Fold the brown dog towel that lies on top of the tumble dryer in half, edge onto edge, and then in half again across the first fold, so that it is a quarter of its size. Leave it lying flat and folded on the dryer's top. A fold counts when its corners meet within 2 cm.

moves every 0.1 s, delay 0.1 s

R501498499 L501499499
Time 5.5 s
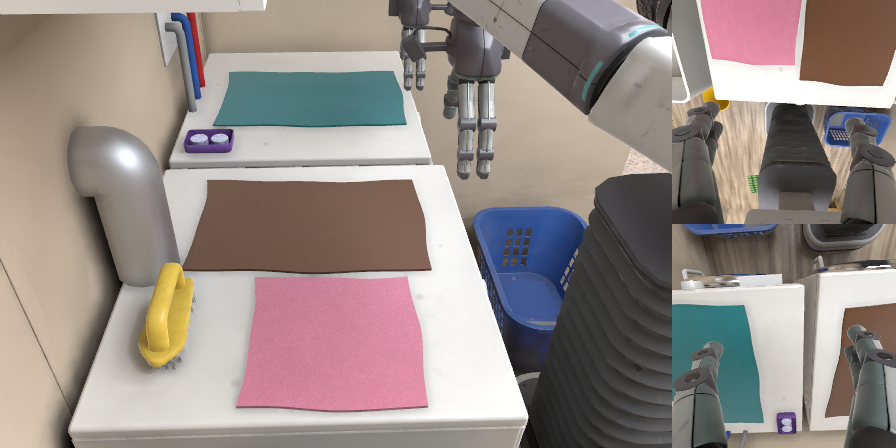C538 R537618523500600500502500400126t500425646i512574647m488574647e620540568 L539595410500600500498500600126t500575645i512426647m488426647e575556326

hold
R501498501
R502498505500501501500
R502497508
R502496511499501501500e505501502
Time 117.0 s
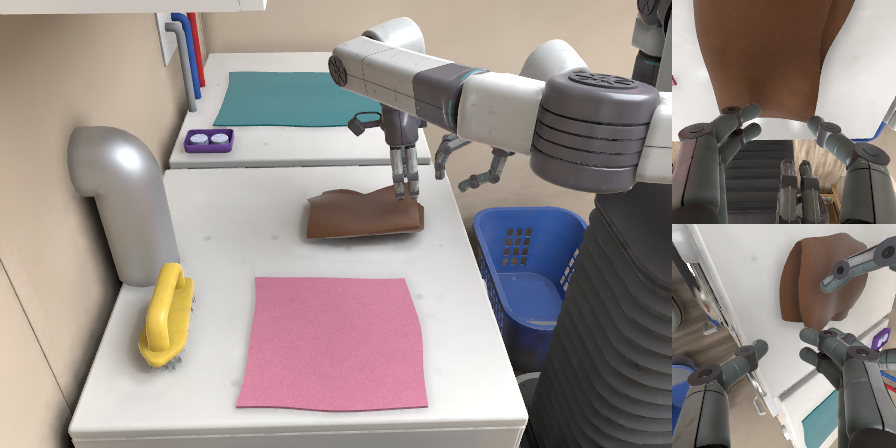C538 R551642460447584509417446514033t500475646i512524647m488524647e643660480 L531643457515599500505499600048t500533645i512468647m488468647e562573373

L505516496
L504514496
L503511496
L504510497
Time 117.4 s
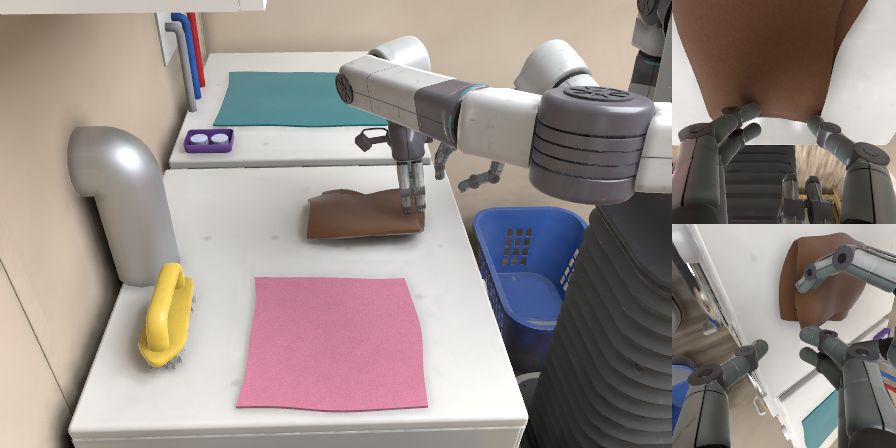C538 R551642460447584509417446514033t500475646i512524647m488524647e643660480 L533649456516599499505500600048t500533645i512468647m488468647e562576372

L504508498
L503506498
L502503498
hold
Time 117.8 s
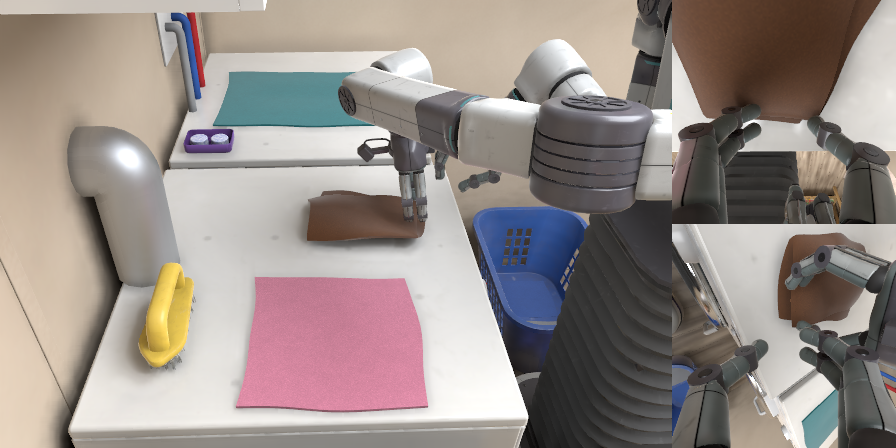C538 R551642460447584509417446514033t500475646i512524647m488524647e643660480 L534653455516599499505500600048t500533645i512469646m488468647e562578371

hold
Li500498501
hold
L501497499
L501493499
L501489500i500497501
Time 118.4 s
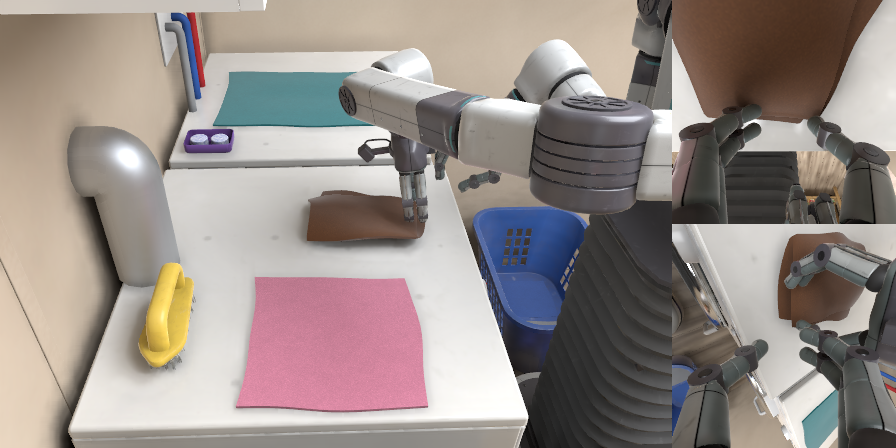C538 R551642460447584509417446514033t500475646i512524647m488524647e643660480 L534653455516599499505500600048t500533645i512469646m488468647e562577371

L501485501
L501483503
L501483505i500501500
L501486506
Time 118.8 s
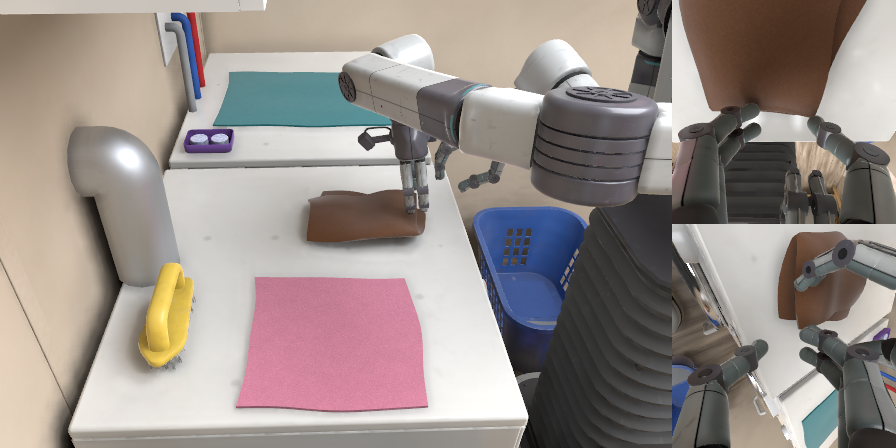C538 R551642460447584509417446514033t500475646i512524647m488524647e643660480 L535646456516599499505500600049t500533645i512467647m488468647e562574371

L501488506
L501493504
hold
hold
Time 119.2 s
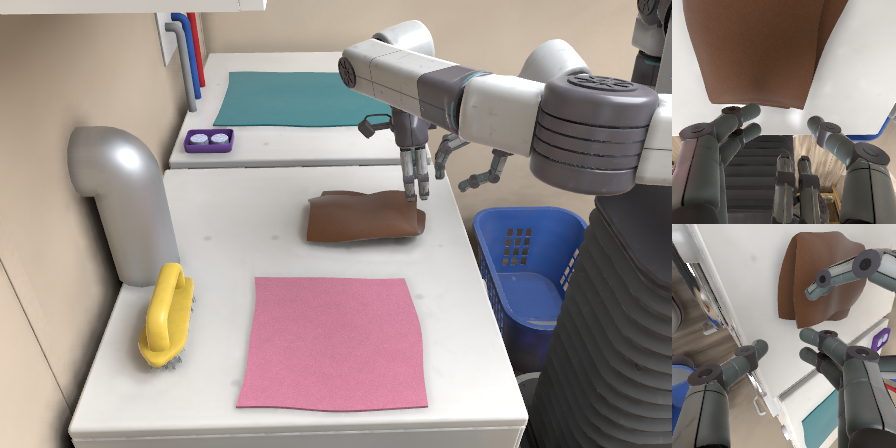C538 R551642460447584509417446514033t500475646i512524647m488524647e643660480 L534643458516599499505500600048t500533645i512468647m488468647e562573373

hold
hold
hold
L501499499
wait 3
L496500494502500501500
L492503489504500502500
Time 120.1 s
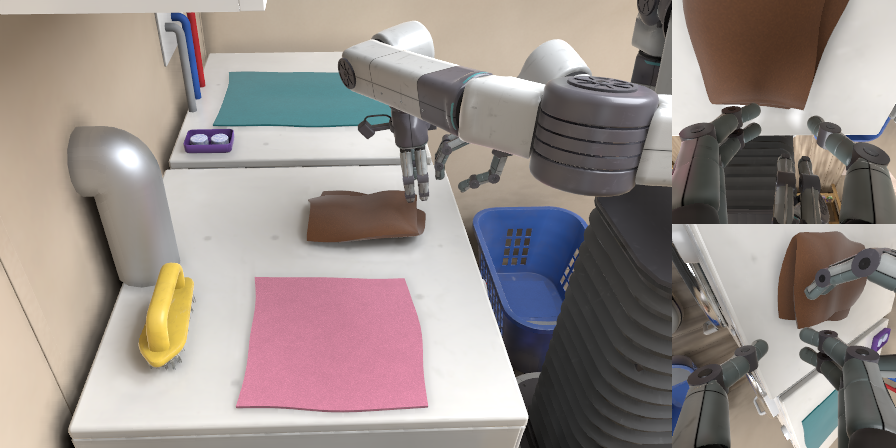C538 R551642460447584509417446514033t500475646i512524647m488524647e643660480 L534644458516599500505500600048t500533645i512468647m488468647e562573373

L492506486505499503500
L495508486505499504500
L498509487504499504500
L500510490502500503500e501501486
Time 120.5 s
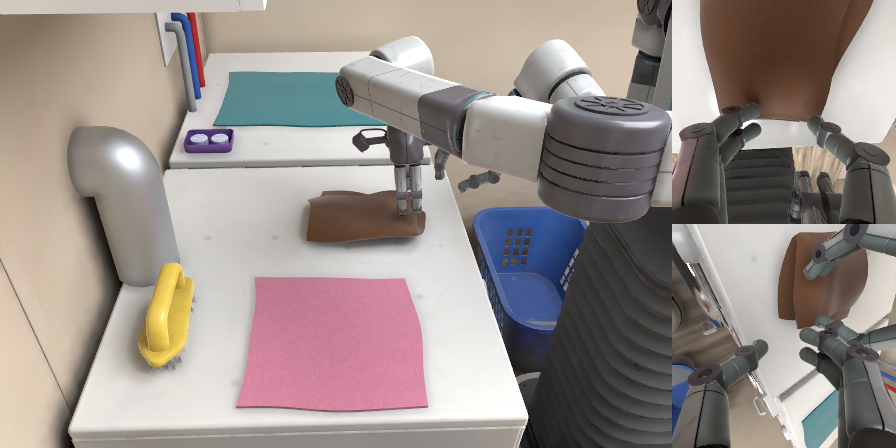C538 R551642460447584509417446514033t500475646i512524647m488524647e643660480 L531647452511599507504493600048t500533645i512468647m488468647e562575364

L501510493
L502509494
L503508494
L504507493501500500500
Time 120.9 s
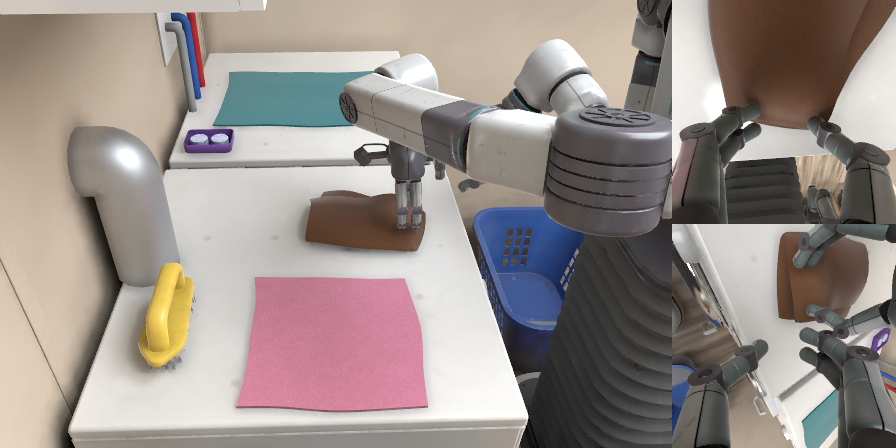C538 R551642460447584509417446514033t500475646i512524647m488524647e643660480 L531652449509599508504492600048t500533645i512469647m488468647e562575360

L504505493i500499500
L504504494i500498500
L503504496i500496500
L502503497
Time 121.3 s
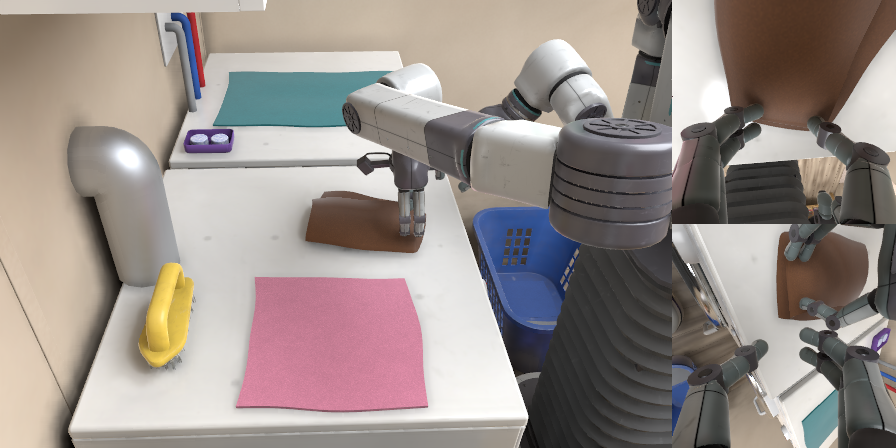C538 R551642460447584509417446514033t500475646i512524647m488524647e643660480 L532654446509599509504491599047t500533645i512471646m488468647e562576357

L502500498i500494501
L502497499i500493502
L501492499i500492502
L499487499i500493502
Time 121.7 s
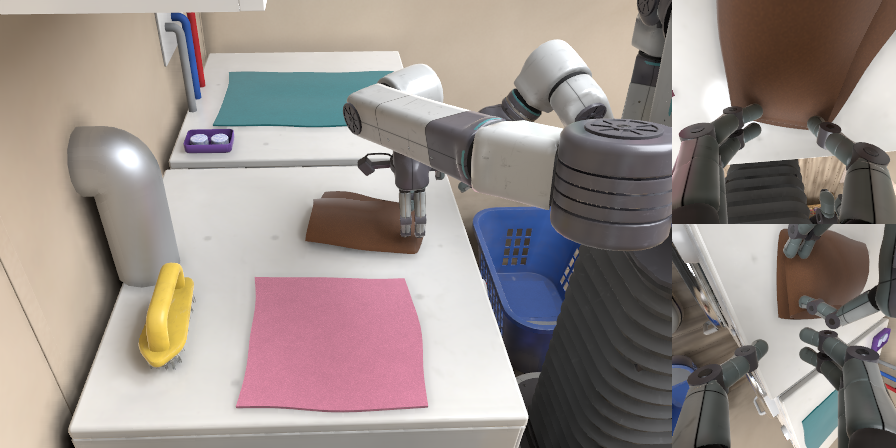C538 R551642460447584509417446514033t500475646i512524647m488524647e643660480 L532653446509599509504491600048t500533645i512470646m488468647e563576356

L494479498502499501500
L486473498505499501500i500498500
L474475497509500501500i500503499
L462481496512499501500
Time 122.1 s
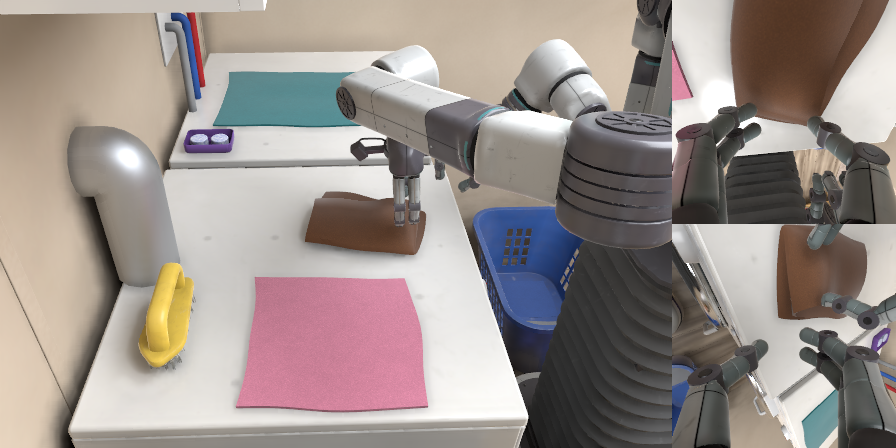C538 R551642460447584509417446514033t500475646i512524647m488524647e643660480 L527644445508599514504486599050t500533645i512464647m488468647e563574354

L454489497513499501500i500503500
R501499500 L450494497514499501500
L450497498514499501500i500501500
L451498499514499501500
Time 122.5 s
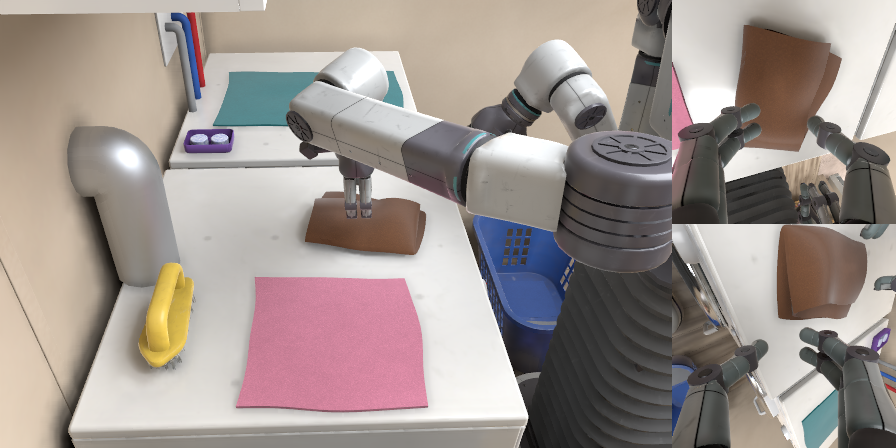C538 R551642460447584509417446514033t500475646i512524647m488524647e643660480 L507640444507594533502467594049t500533645i512467647m488468647e563579353

L454502502514499501500
L460508504513499500500
L469512506511499500500
L478513508508499501500
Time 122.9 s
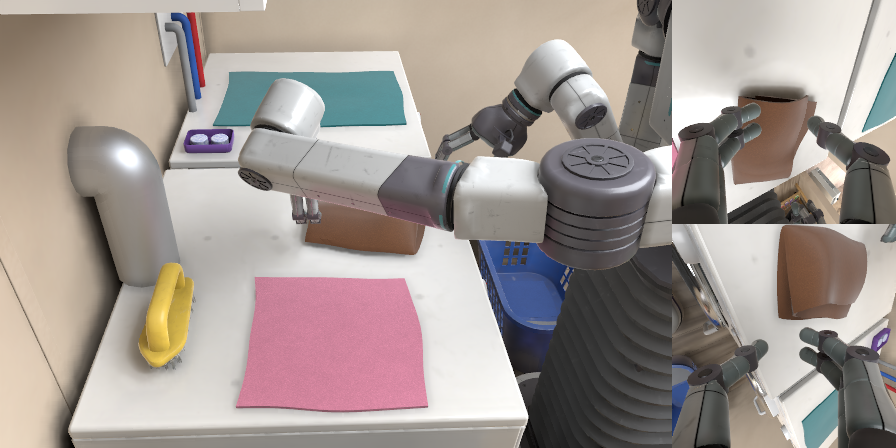C538 R551642460447584509417446514033t500475646i512524647m488524647e643660480 L486643446508585553501447585048t500533645i512468647m488468647e563589368

L490508506504500501500
hold
hold
hold
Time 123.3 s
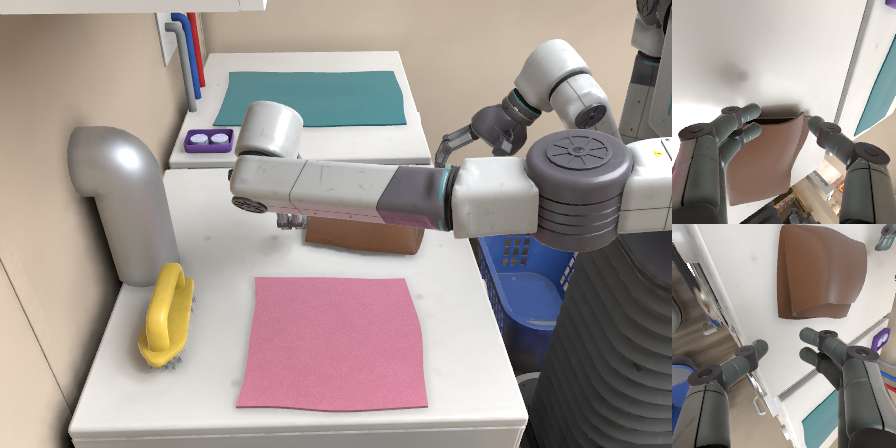C538 R551642460447584509417446514033t500475646i512524647m488524647e643660480 L483646448508583556501444583048t500533645i512468647m488468647e564591374

hold
hold
hold
L503498500
hold
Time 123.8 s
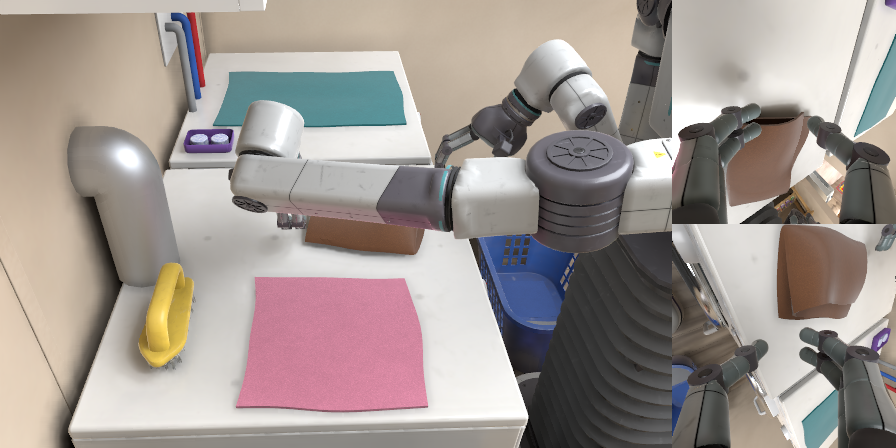C538 R551642460447584509417446514033t500475646i512524647m488524647e643660480 L483646448507583555501444583048t500533645i512468647m488468647e564591374

L502498500
hold
hold
R488491505501497504500
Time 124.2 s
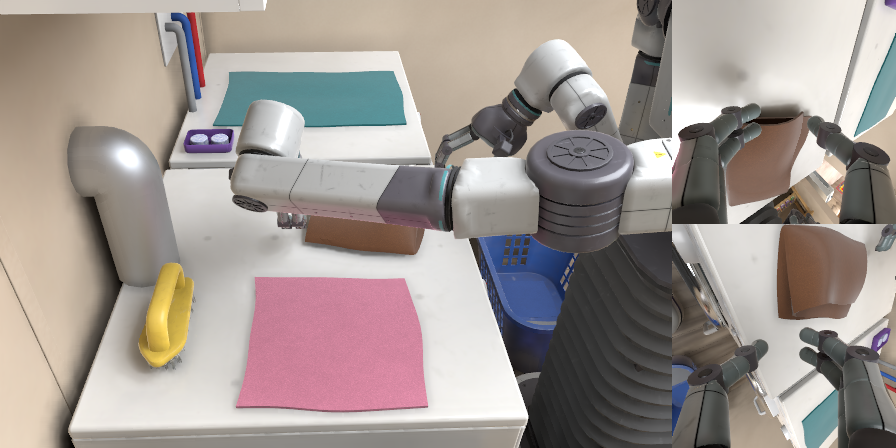C538 R551642460447584509417446514033t500475646i512524647m488524647e643660480 L483646448507583555501444583048t500533645i512468647m488468647e564591374

R475483510502495507500
R467480514502492509500
R465482517502489511500
R467487520503486511500
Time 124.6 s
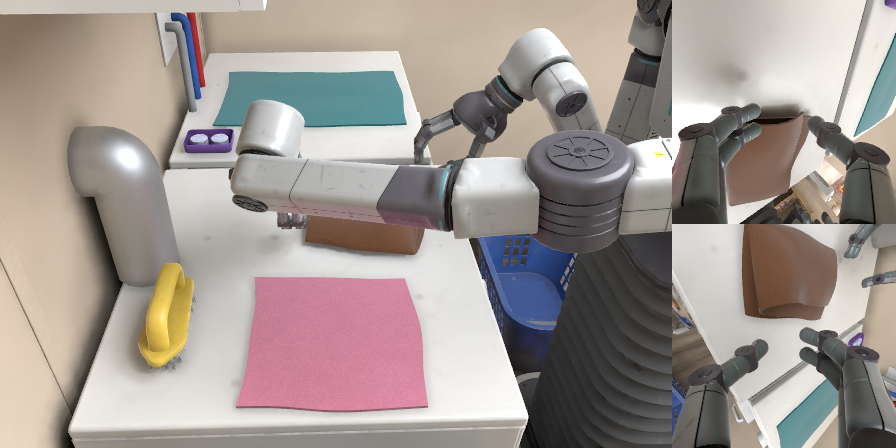C538 R540635464438578506422437505033t500475646i512524647m488524647e636660483 L483646448507583555501444583048t500533645i512468647m488468647e564591374

R470493522504485510500
R475497521504484508500
R478499520504483506500
R480500519504483505500
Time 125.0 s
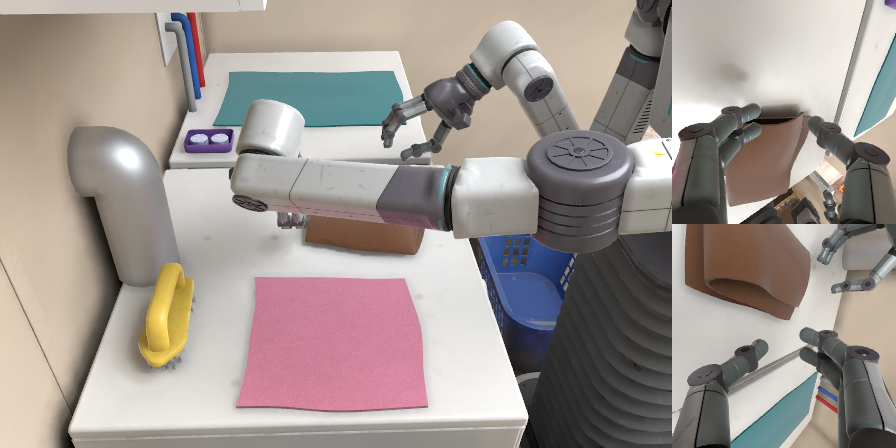C538 R527633473428569494432428484033t500475646i512524647m488524647e632661494 L483646448507583555501444583048t500533645i512468647m488468647e563591374

R483500518504483505500
R485500518504482505500
R487500517503483504500
R488499516503483504500
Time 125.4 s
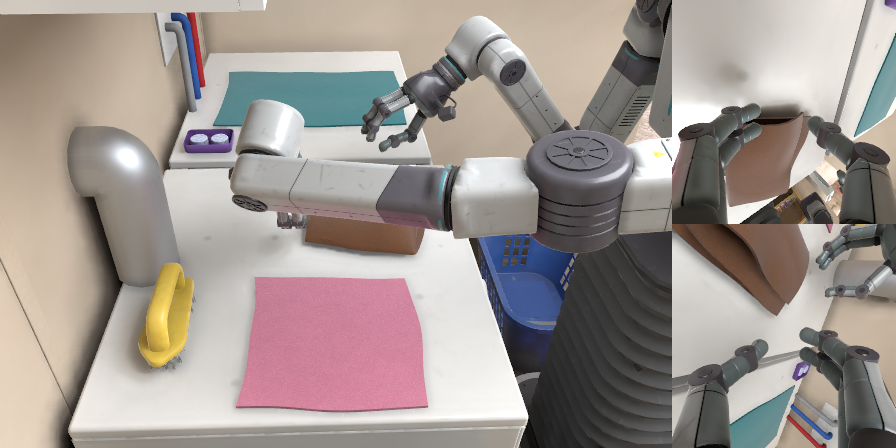C538 R519634481427565479444426463033t500475646i512524647m488524647e631660506 L483646448507583555501444583048t500533645i512468647m488468647e563591374

R489499514503483505500
R491500514503483505500
R493501514503482505500
R494502512502483506500
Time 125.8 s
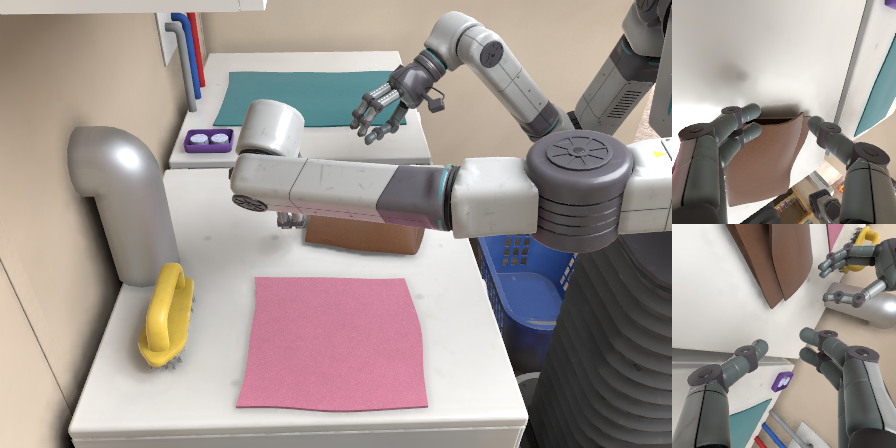C538 R514634487430562464461425447033t500475646i512524647m488524647e630657518 L483646448507583555501444583048t500533645i512468647m488468647e563591374

R494504512502483506500
R494505511502483505500
R494505511502482505500
R495507510502483505500
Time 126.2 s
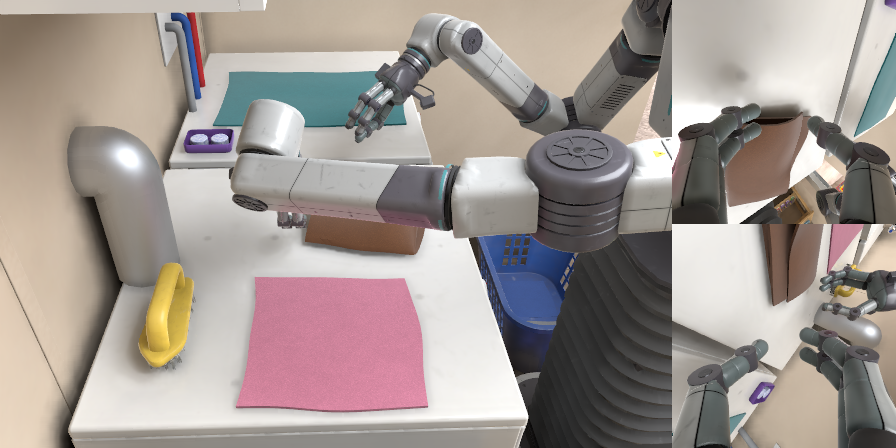C538 R511637492437558448482424437033t500475646i512524647m488524647e630654527 L483646448507583555501444583048t500533645i512468647m488468647e563591374

R495508510501483506500e492493512
R496509509501483506500e490494510
R496510509501482505500e488492511
R496511508501482505500
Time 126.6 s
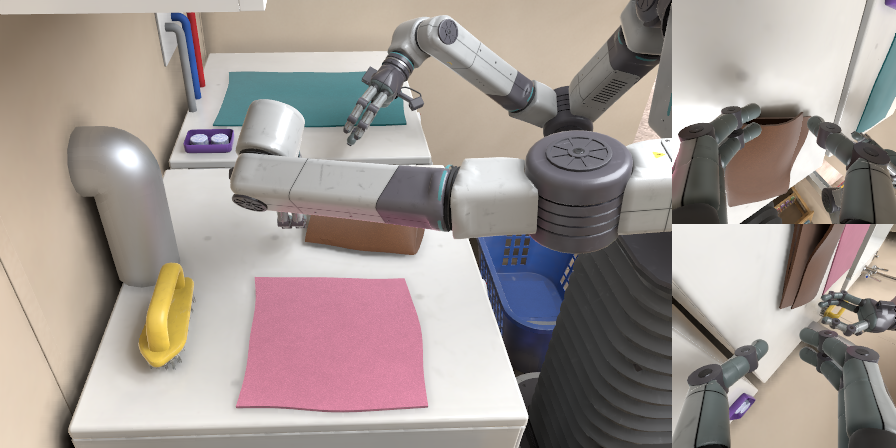C538 R509642497450554432509425434033t500475646i512524647m488524647e626650535 L483646448507583555501444583048t500533645i512468647m488468647e563591373

R497511507501483505500
R498512507501483506500
R499512506501483505500
R499511505500485504500
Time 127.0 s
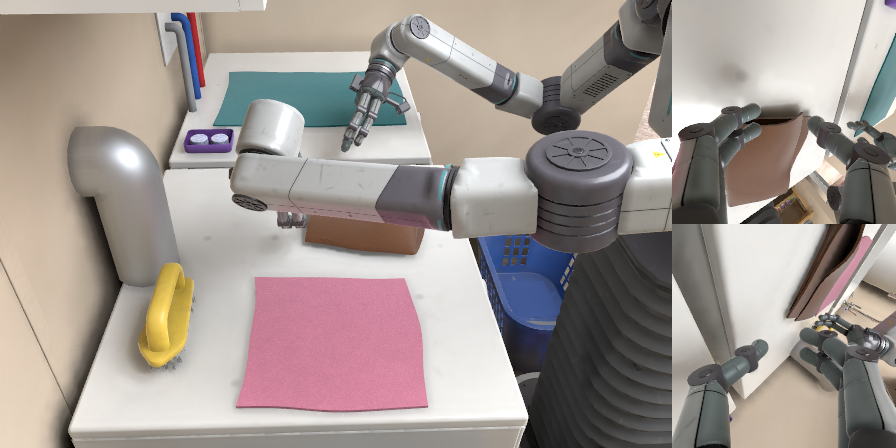C538 R508647500462551423529427438033t500475646i512524647m488524647e622647538 L483646448507583555501444583048t500533645i512468647m488468647e563591373

R499508504500488504500
R501504501500493503500
hold
R501498499
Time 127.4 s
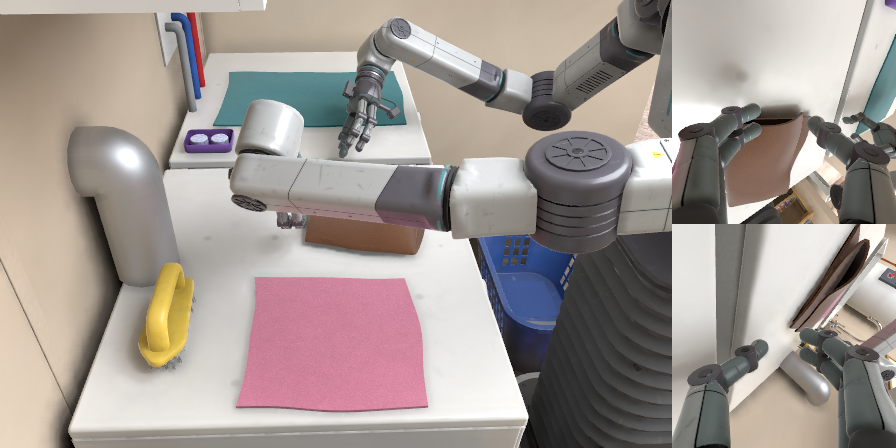C538 R507650501472549418542429443033t500475646i512524647m488524647e618645539 L483646448507583555501444583048t500533645i512468647m488468647e563591373

hold
L503498499t500503500i500497500m500497500
R501498499 L504496503497504503500t500505500i500495500m500495500
L506493508494508505500t500504500
L507492512492511507500
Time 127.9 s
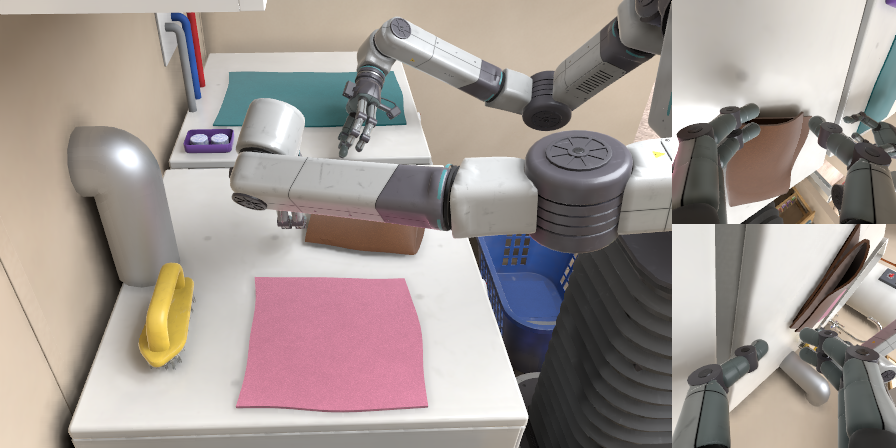C538 R507650501472550418541429443033t500475646i512524647m488524647e617645539 L483645449507584554504446584053t500536645i512466647m488466647e563590374

L508492513491513508500
L508493512491513508500
L508494512492513508500
L508496512492514509500
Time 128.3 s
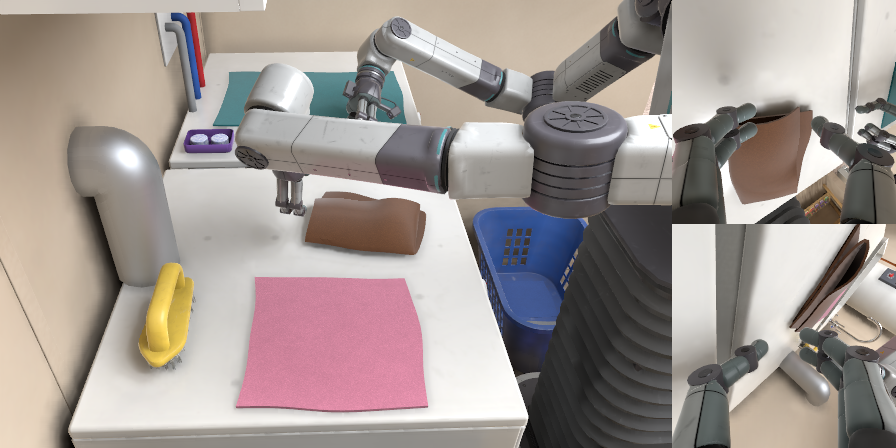C538 R507650501472550418541429443033t500475646i512524647m488524647e617645539 L485643455506591540528460587057t500538645i512463647m488463647e564585385

L509496512492514509500
L509496512492513509500
L509497512493514509500
L509498511494514509500
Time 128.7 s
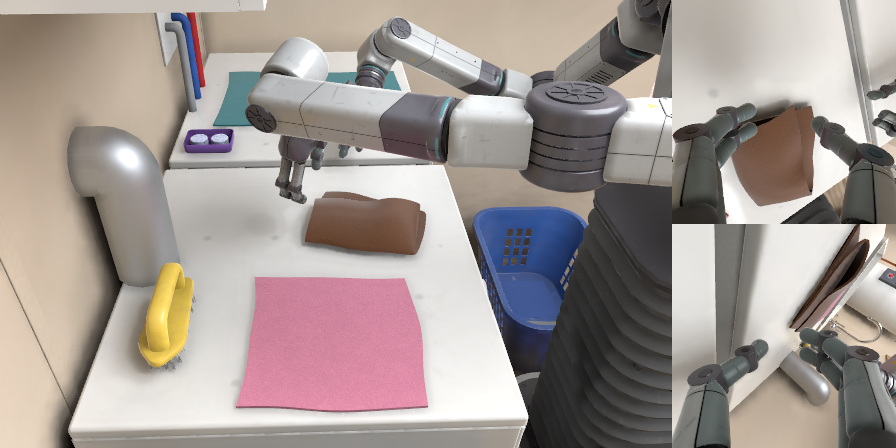C538 R507650501472550418541429443033t500475646i512524647m488524647e617645539 L488642460501595530547473584057t500538645i512463647m488463647e565582389

L508499510494513510500
L509501510495513511500
L509503510496513511500
L508504510496513512500
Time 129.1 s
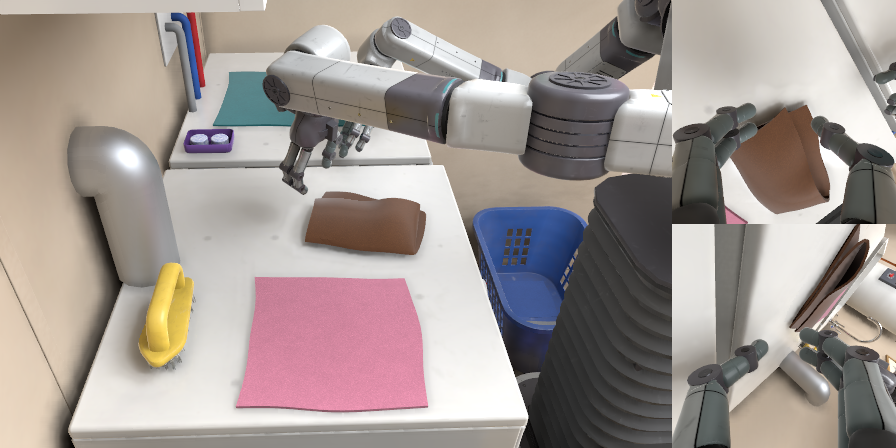C538 R507650501472549418541429443033t500475646i512524647m488524647e617645539 L490643465492597522567489574057t500538645i512463647m488463647e565579388

L508505510497512512500
L508507509497511513500
L508508508498511513500
L507507507499510511500
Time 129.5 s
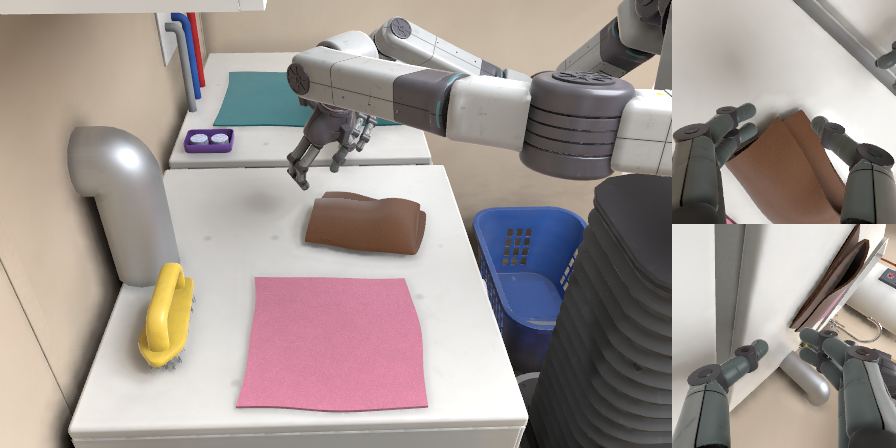C538 R507650501472549418541429443033t500475646i512524647m488524647e617645539 L493646470478596519580506560057t500538645i512463647m488463647e564577385

L505506505500508508500e500497498
L504503503500505505500e500498501
hold
hold
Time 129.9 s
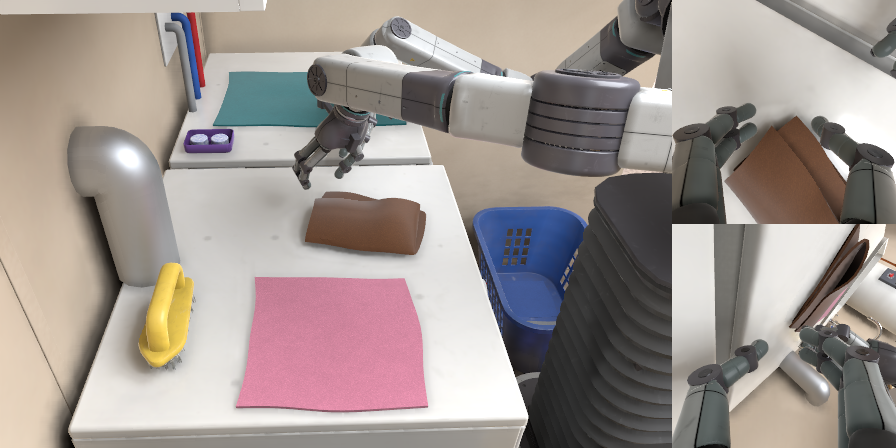C538 R507650501472550418541429443033t500475646i512524647m488524647e617644539 L494649473468592522585518550057t500538645i512463647m488463647e563575382

hold
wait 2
L501498498
L501498497
hold
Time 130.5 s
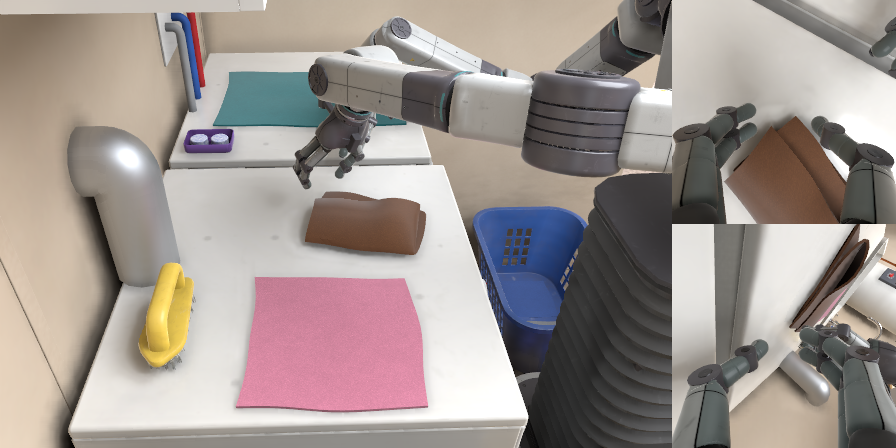C538 R507650501472550418541429443033t500475646i512524647m488524647e617645539 L494649473468592522585518550057t500538645i512463647m488463647e563575382

hold
hold
L501505499
L501511499500499500500
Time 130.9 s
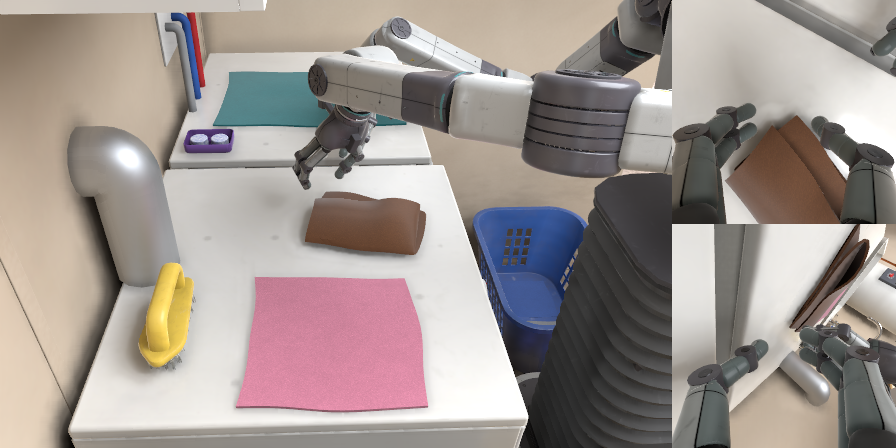C538 R507650501472550418541429443033t500475646i512524647m488524647e617645539 L494649472468592522585518550057t500538645i512463647m488463647e563575382

L501513499
L501511499
L501509499
L501505499
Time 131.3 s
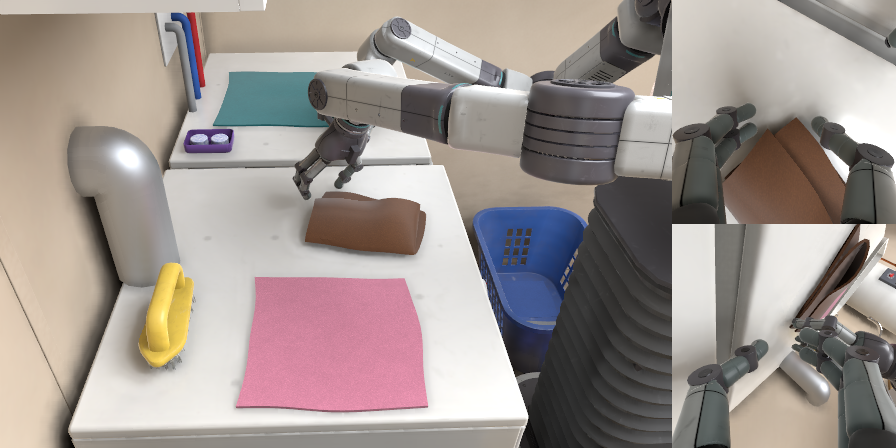C538 R507650501472550418541429443033t500475646i512524647m488524647e617645539 L494655472468592521584517551057t500538645i512463647m488463647e564578383

L501502499
hold
hold
hold
L502498498500501501500t500494500i500506500m500506500
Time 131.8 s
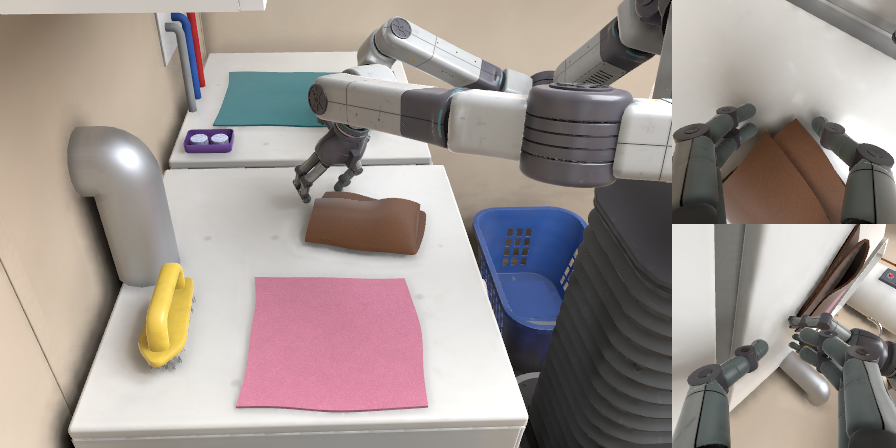C538 R507650501472550418541429443033t500475646i512524647m488524647e617645539 L494656472468592521584518551057t500538645i512463647m488463647e564579383

L503498497499501503500t500489500i500511500m500511500
L503498497498502504500t500488500i500512500m500512500
L504498498498502504500t500488500i500512500m500512500
L503498498499502503500t500494499i500504499m500505499
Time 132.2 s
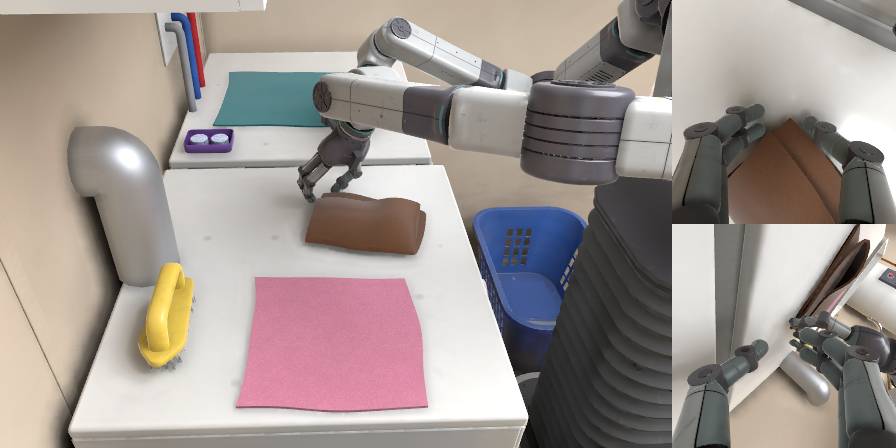C538 R507650501472550418541429443033t500475646i512524647m488524647e617645539 L494656472465591520585522549036t500527645i512474647m488474647e563578382

L503498498499502503500t500484495i500512497m500513497
L503499498499502503500t500476489i500519493m500519493
L503499498499502503500t500479491m500518494
L503498497498502503500t500490497i500510497m500510497
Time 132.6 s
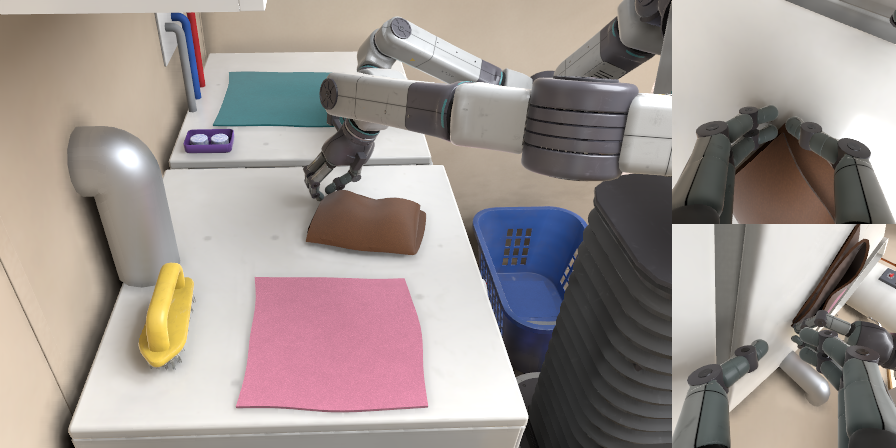C538 R507650501472550418541429443033t500475646i512524647m488524647e617645539 L495656471461590520585526546000t500506638i512490642m488490642e563576381

L503498497498502504500t500518508i500488505m500488505
L503498498499502504500
Lt500515506i500489504
Lt500507503
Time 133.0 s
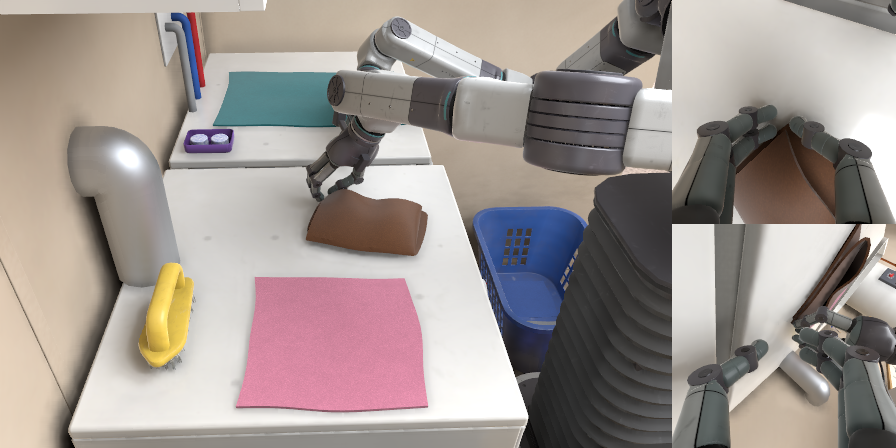C538 R507650501472549418541429443033t500475646i512524647m488524647e617645539 L496656471457588519585532543016t500516644i512483645m488483646e563574380

Lt500505502
L501499499
Lt500505501
L502497499t500509501i500496500m500496500
L502491500t500514501i500492500m500492500
L502484500500498500500t500514501
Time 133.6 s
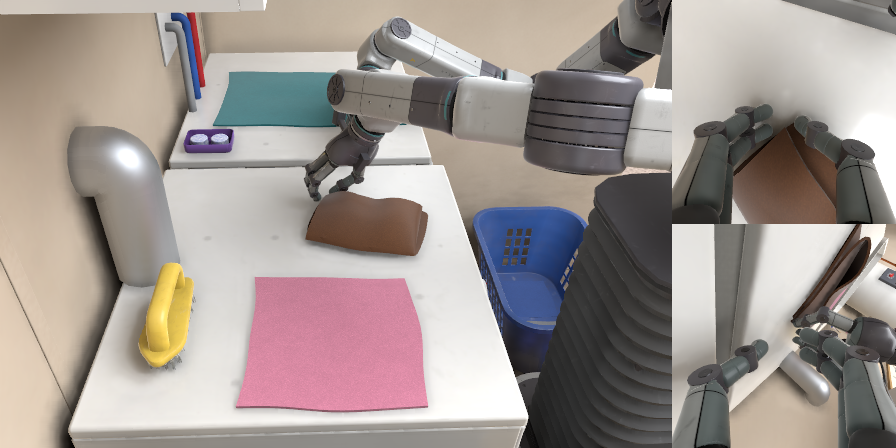C538 R507650501472550418541429443033t500475646i512524647m488524647e617645539 L496656471457588519585532543024t500521645i512480646m488480646e563574380

L502481499500494500500t500510500
L503483498500489500500t500500499
L503487498500486500500t500495499
L502490497500483499500t500495500
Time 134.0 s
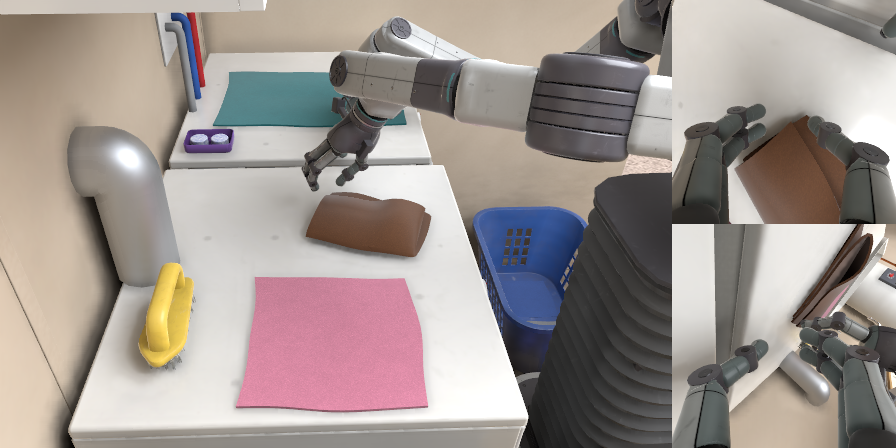C538 R507650501472550418541429443033t500475646i512524647m488524647e617645539 L496649470455588514579532552042t500533645i512473646m488473646e564568382

L501493497500482499500t500497500
L502495497500483500500
L502496497500483500500t500499500
L502497497500482500500
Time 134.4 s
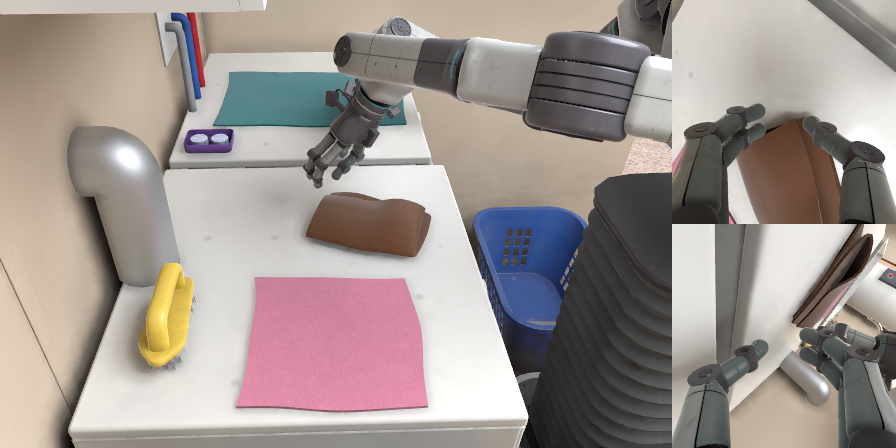C538 R507650501472550418541429443033t500475646i512524647m488524647e617645539 L496647469454589504566531569039t500529645i512473646m488473646e565567387

L503497497500482500500
L503498497500483500500
L503498497500484500500
L503498498500487500500
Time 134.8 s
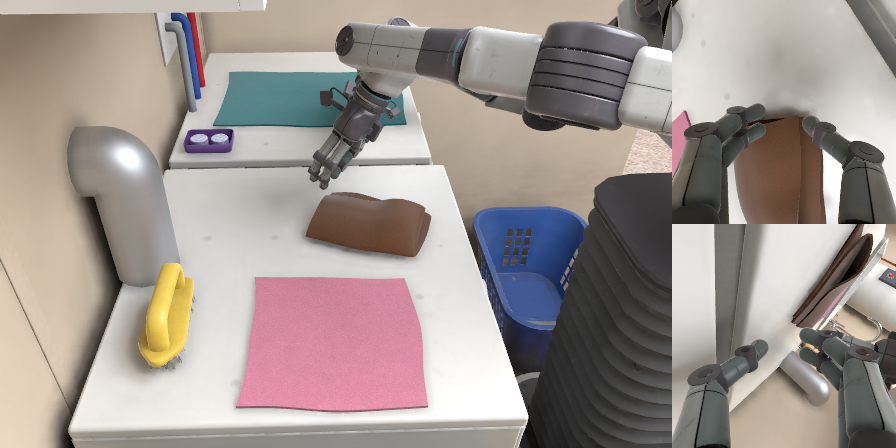C538 R507650501472550418541429443033t500475646i512524647m488524647e617645539 L497646468455589492545531584038t500528645i512473646m488473646e567567393

L502498498
hold
hold
hold
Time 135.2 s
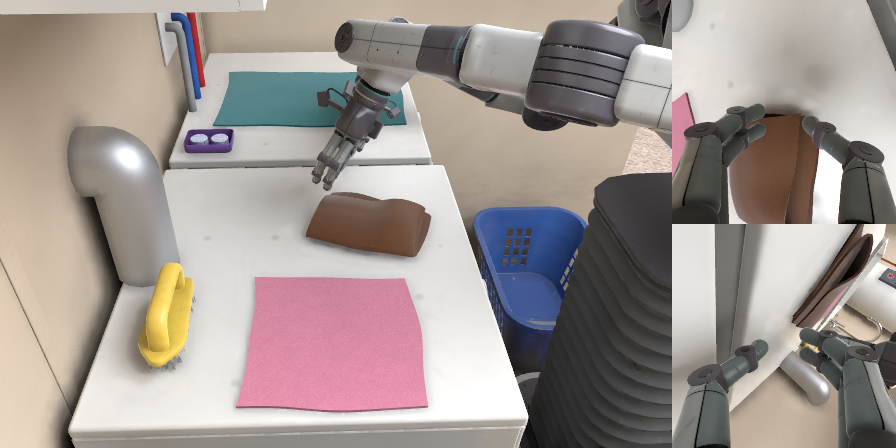C538 R507650501472550418541429443033t500475646i512524647m488524647e617645539 L497646468456589487535531588038t500528645i512473646m488473646e568568396

L501499501500506500500t500504500i500496500m500496500
L501499503501513499500t500510500i500490500m500490500
L501499503502517499500t500510500i500490500m500490500
L500501503502518499500t500507500
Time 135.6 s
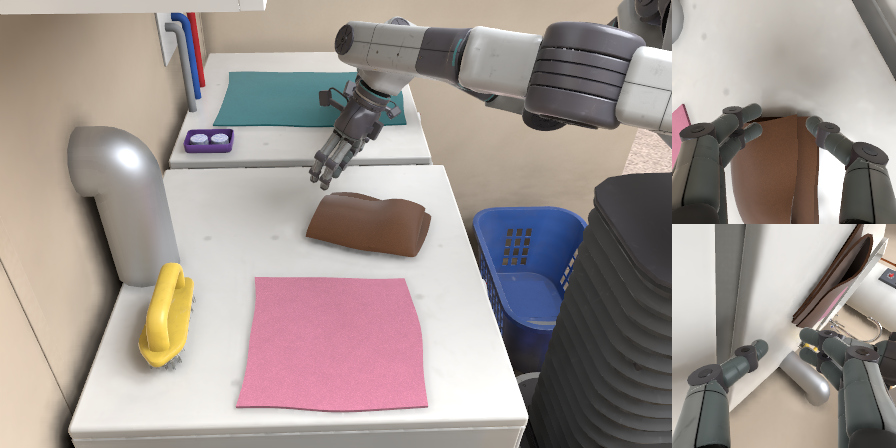C538 R507650501472549418541429443033t500475646i512524647m488524647e617645539 L497646469456589493547529583050t500534645i512467646m488467647e567568394

L500502503502518499500
L501504504502519498500
L501508503502517499500
L501512501501514499500
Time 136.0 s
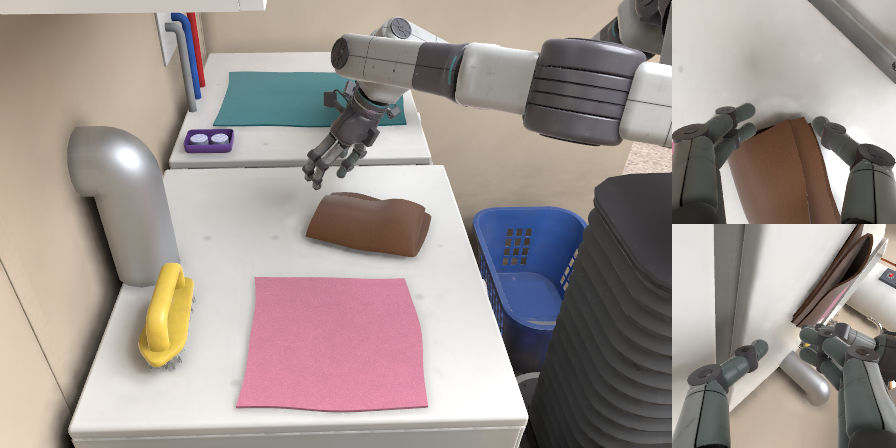C538 R507650501472550418541429443033t500475646i512524647m488524647e617645539 L497648471458590507568526568059t500539645i512463646m488462646e565569387

L501513500501510500500
L501511499501505500500
L502510499500503500500
L501507499
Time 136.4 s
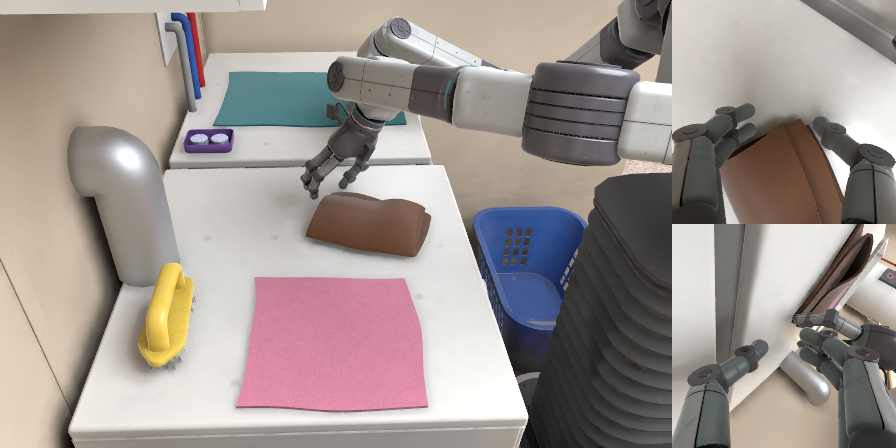C538 R507650501472550418541429443033t500475646i512524647m488524647e617645539 L497654472460591513576525559059t500539645i512462646m488462646e564574384

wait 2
L501500498
hold
Lt500497500i500503500m500503500
L502500498499501501500t500492500i500508500m500508500
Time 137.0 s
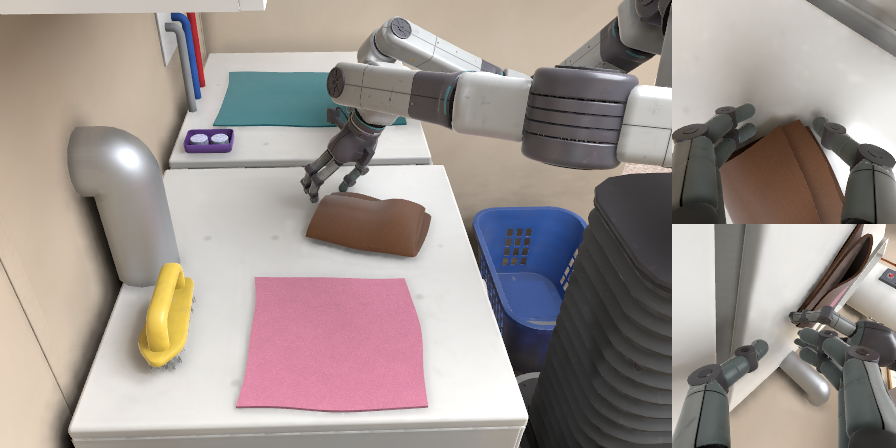C538 R507650501472550418541429443033t500475646i512524647m488524647e617645539 L497656472460590514577525559059t500539645i512462646m488462646e564575384

L503500498498502503500t500488500i500512500m500512500
L503499498498502504500t500493499i500505499m500505499
L503499498498502504500t500484496i500512497m500512497
L502498498498502504500t500475492i500519495m500519495
